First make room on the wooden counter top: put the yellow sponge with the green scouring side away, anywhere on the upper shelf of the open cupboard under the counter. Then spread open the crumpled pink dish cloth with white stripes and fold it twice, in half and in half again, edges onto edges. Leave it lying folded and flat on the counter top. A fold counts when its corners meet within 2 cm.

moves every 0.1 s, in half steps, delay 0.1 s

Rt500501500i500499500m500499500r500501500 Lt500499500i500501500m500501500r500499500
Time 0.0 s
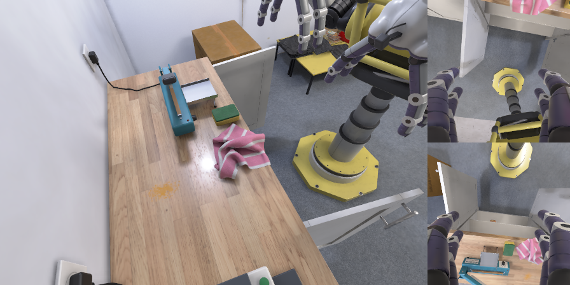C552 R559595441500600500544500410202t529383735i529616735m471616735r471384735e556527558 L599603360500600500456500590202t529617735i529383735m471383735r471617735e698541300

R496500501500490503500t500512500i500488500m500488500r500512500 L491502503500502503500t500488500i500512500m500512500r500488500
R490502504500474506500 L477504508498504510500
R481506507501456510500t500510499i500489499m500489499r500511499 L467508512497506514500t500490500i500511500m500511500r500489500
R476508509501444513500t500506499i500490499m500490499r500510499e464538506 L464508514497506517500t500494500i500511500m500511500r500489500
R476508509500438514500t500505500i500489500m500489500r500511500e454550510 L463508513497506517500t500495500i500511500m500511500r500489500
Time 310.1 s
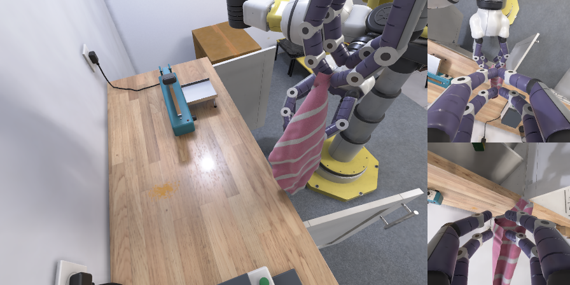C552 R551620347435553446571518432031t530471734i529527735m471530734r471471735e523587475 L554560335506600504567499426000t529507735i529489735m471487735r471512735e661513330

Rt500505500i500494500m500495500r500505500
Rt500506500i500494500m500494500r500505500
Rt500506500i500494500m500494500r500505500
Rt500505500i500494500m500494500r500505500
Rt500506500i500494500m500494500r500506500
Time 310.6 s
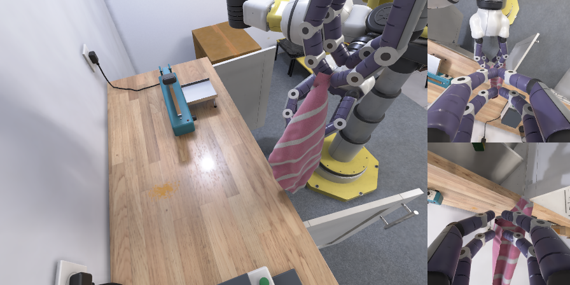C552 R551619347435553446571518432013t530480735i529518735m471522735r471479735e523587475 L554560335506600504567499426000t529507735i529489735m471487735r471512735e661513330

Rt500506500i500494500m500494500r500506500
Rt500506500i500494500m500494500r500506500
Rt500506500i500494500m500494500r500506500
Rt500506500i500494500m500494500r500506500
Rt500507499i500494499m500493499r500506499
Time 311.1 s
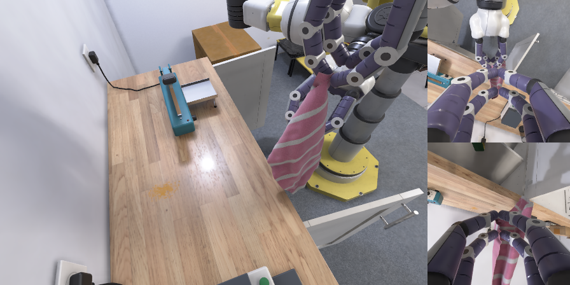C552 R551619347435553446571518432000t530488735i529511736m471513735r471487735e523587475 L554560335506600504567499426000t529507735i529489735m471487735r471512735e661513330

Rm500492499r500508499
Rt500509496i500486494m500487495r500512495
Rt500519491i500472486m500473487r500526487
Rt500529485i500459477m500460477r500540477
Rt500532483i500454474m500455474r500545474
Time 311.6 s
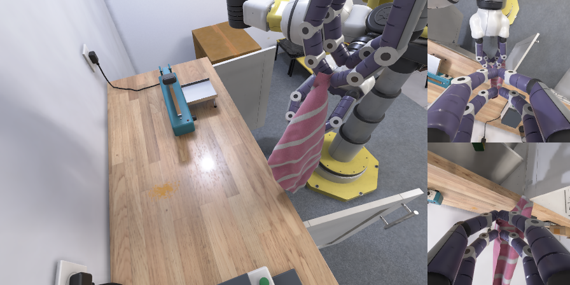C552 R551619347435553446571518432000t530490736i529510736m471512737r471488736e523587475 L554560335506600504567499426000t529507735i529489735m471487735r471512735e661513330

Rt500531483i500454473m500455474
hold
hold
hold
hold
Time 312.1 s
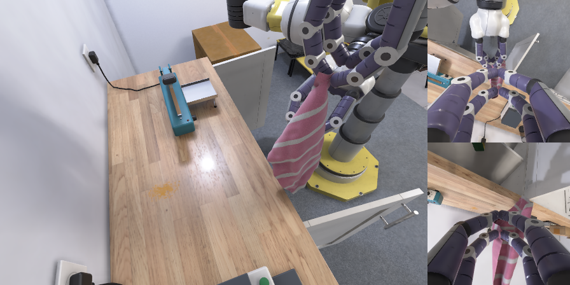C552 R551619347435553446571518432000t530492735i529510736m471512736r471489736e523587475 L554560335506600504567499426000t529507735i529489735m471487735r471512735e661513330

hold
hold
hold
hold
hold
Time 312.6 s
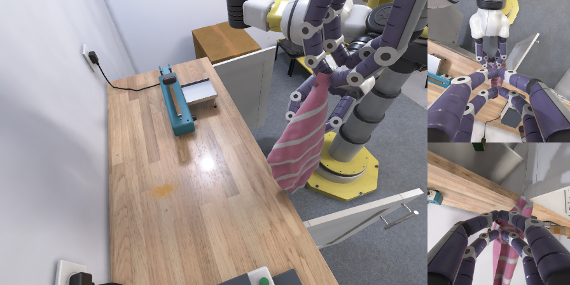C552 R551619347435553446571518432000t530492735i529510736m471512736r471489736e523587475 L554560335506600504567499426000t529507735i529489735m471487735r471512735e661513330

hold
hold
hold
hold
hold
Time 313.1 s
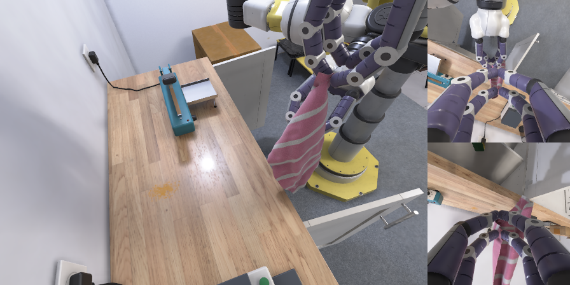C552 R551619347435553446571518432000t530492735i529510736m471512736r471489736e523587475 L554560335506600504567499426000t529507735i529489735m471487735r471512735e661513330

hold
hold
hold
hold
hold
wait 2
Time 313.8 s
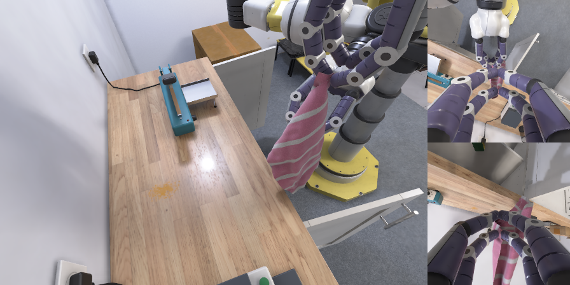C552 R551619347435553446571518432000t530492735i529510736m471512736r471489736e523587475 L554560335506600504567499426000t529507735i529489735m471487735r471512735e661513330

hold
hold
hold
hold
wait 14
R497496506505494506500 L502500496500514500500
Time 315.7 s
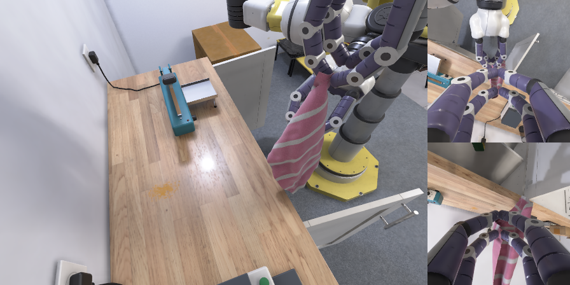C552 R551619347435553446571518432000t530492735i529510736m471512736r471489736e523587475 L554560335506600504567499426000t529507735i529489735m471487735r471512735e661513330

R493488513514490512500 L505500490500530500500
R490482518519484518500 L506500486500542500500
R489482521522482520500e489450524 L508500485500546500500e499502496
R488482522525482521500e489448527 L506500483500550500500
R487480521523482519500e492452527 L506500483500548500500
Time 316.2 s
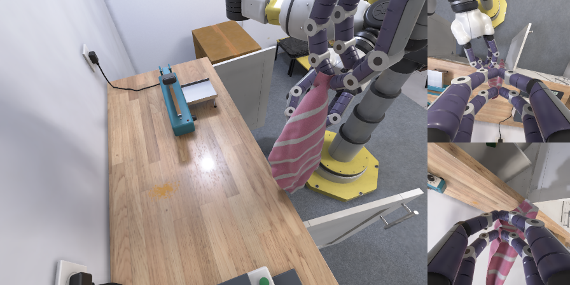C552 R549617350434552446574535443000t530492735i529510736m471512736r471489736e521579479 L555560332507600503544500410000t529507735i529489735m471487735r471512735e661514329

R489478521523482519500e494456525 L508500482500548500500
R488478522525482521500e496456523 L506500483499550499500
R488480519525482521500e496452525 L505498485499550499500
R488480519523484519500 L503500486499548499500
R491478520523484519500 L503500486497546500500
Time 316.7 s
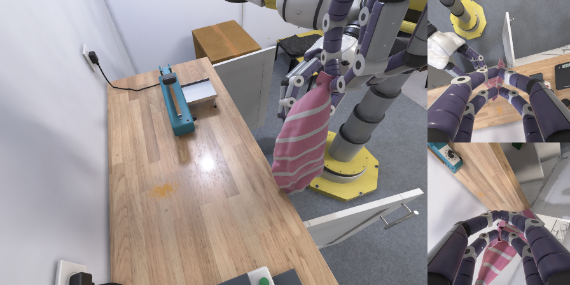C552 R546611356433550445572560466000t530492735i529510736m471512736r471489736e520567486 L557560328507600500498500400000t529507735i529489735m471487735r471512735e662515328

R492476518525484521500 L502500484497548500500
R491474517525484521500 L502500484497550497500
R491476517526484519500e502448523 L499502487497550497500
R491476517526484519500 L496504487497550497500e503488506
R494474514525484521500 L499502487497548497500e505484509
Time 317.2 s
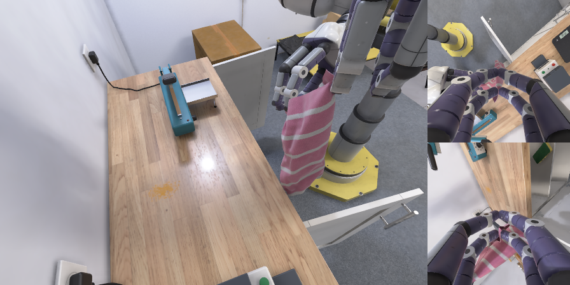C552 R543605361432549446562578493000t530492735i529510736m471512736r471489736e520555492 L557560323508600495454499411000t529507735i529489735m471487735r471512735e662516326

R494474517526484522500 L499500487496548498500
R492474515526484522500 L496500487496548498500
R494474514526484519500 L496500487493548498500
R495474513526486519500 L495502491493550498500
R497474511523486519500 L496504493492548500500
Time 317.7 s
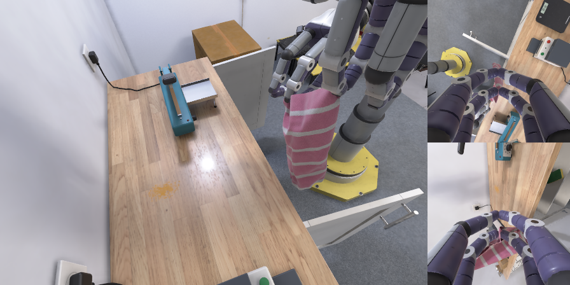C552 R542598365431548446544587521000t530492735i529510736m471512736r471489736e522543497 L557560320507599489419499442000t529507735i529489735m471488735r471512735e663514327

R498476510523486519500e514456512 L499504493492548500500
R497474508525486521500 L497504494492548500500
R500472508526486519500 L499502496489546500500
R500474508525488518500 L499504499487546501500
R498474507525488518500 L499504499489548502500
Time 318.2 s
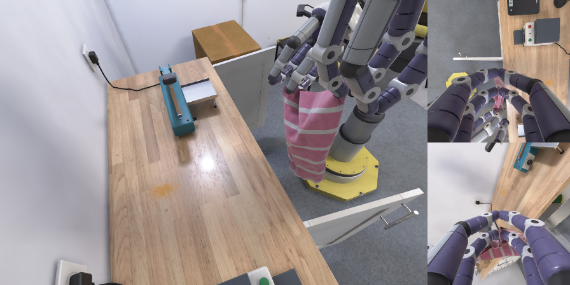C552 R541591367429546447522586546000t530492735i529510736m471512736r471489736e525532500 L555561318500598479401497484000t529507735i529489735m471488735r471512735e667513322

R501474504525488518500 L500504500489546502500
R503476503525488518500e520456503 L500504500489546502500
R503476506525488518500 L499506501487548504500
R503474506525488518500 L501504499487546507500
R503474503526488516500 L504506502486546508500
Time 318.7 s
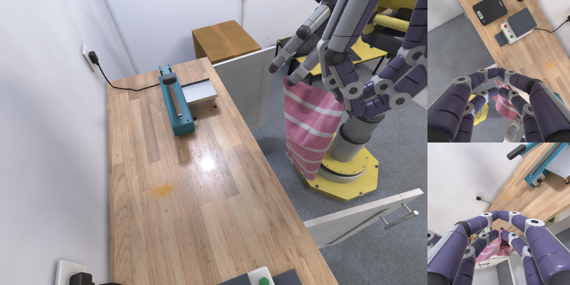C552 R541585369427546449501575566000t530492735i529510736m471512736r471489736e529522501 L554562317487594469404496529000t529507735i529489735m471488735r471512735e676511314

R503474500526488516500 L506508500486546511500
R503478500528488518500 L507510502485544514500
R504478499528488518500 L508510500485544517500e567522431
R504480499529488516500 L511510500485542519500
R503478497529488516500e527462494 L513512499487542521500
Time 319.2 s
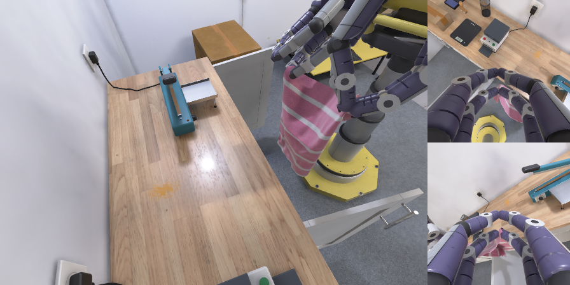C552 R542578370426546452481555581000t530492735i529510736m471512736r471489736e534513502 L554564317463585464425495566000t529507735i529489735m471488735r471512735e692512300

R504478496529488516500e529462492 L514512500487540524500
R506478495528488515500e527466491 L514512500488540525500
R504482496528490515500 L514514500488540528500
R504482496529488516500 L513516499488540528500
R506480492529488516500 L513514499488538528500
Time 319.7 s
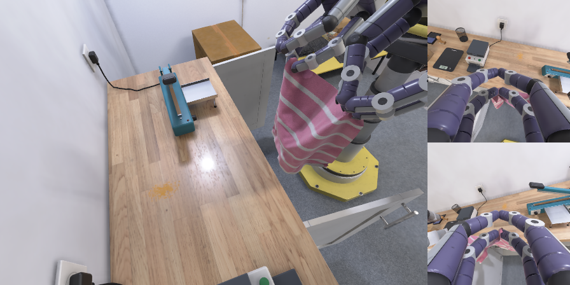C552 R543573369424547455465528589000t530492735i529510736m471512736r471489736e541504500 L556566318433568470455495589000t529507735i529489735m471488735r471512735e713521283

R506480495528490515500 L513514499488538528500
R504486496522492512500 L513512499491534525500
R503488497518492510500 L509512497494526520500
R500494500511496506500 L503506497497514511500
R499498501
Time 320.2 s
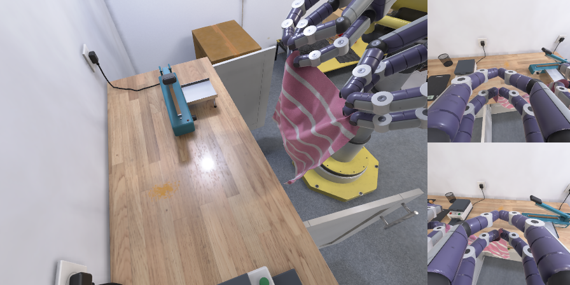C552 R544569367422547459454502589000t530492735i529510736m471512736r471489736e547498497 L559568319414548487485500599000t529507735i529489735m471488735r471512735e732538270

hold
hold
L500500500
hold
hold
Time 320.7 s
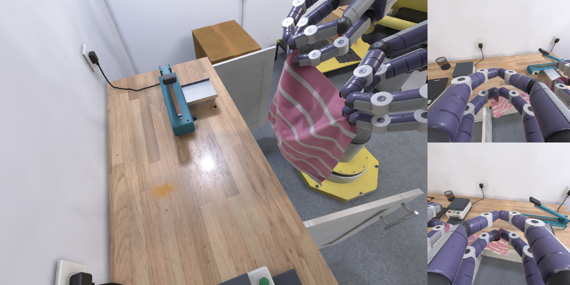C552 R544568368422547459454500589000t530492735i529510736m471512736r471489736e547498497 L559569319412547488487500599000t529507735i529489735m471488735r471512735e733540269

hold
hold
hold
hold
hold
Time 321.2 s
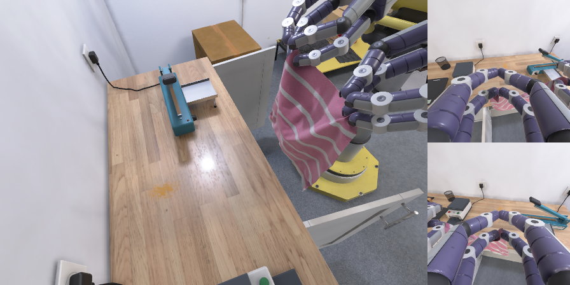C552 R544568368422547459454500589000t530492735i529510736m471512736r471489736e547498497 L559569319412547488487500599000t529507735i529489735m471488735r471512735e733540269

hold
hold
hold
hold
hold
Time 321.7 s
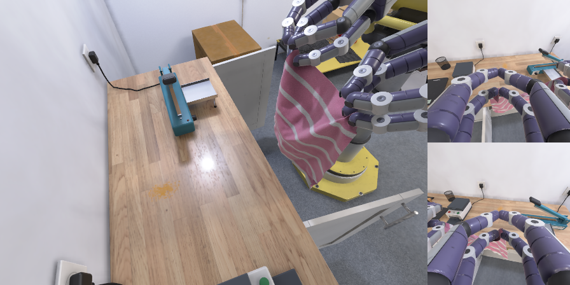C552 R544568368422547459454500589000t530492735i529510736m471512736r471489736e547498497 L559569319412547488487500599000t529507735i529489735m471488735r471512735e733540269

hold
hold
hold
hold
hold
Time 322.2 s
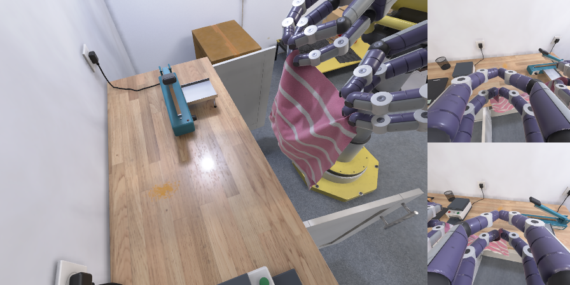C552 R544568368422547459454500589000t530492735i529510736m471512736r471489736e547498497 L559569319412547488487500599000t529507735i529489735m471488735r471512735e733540269

hold
hold
hold
hold
hold
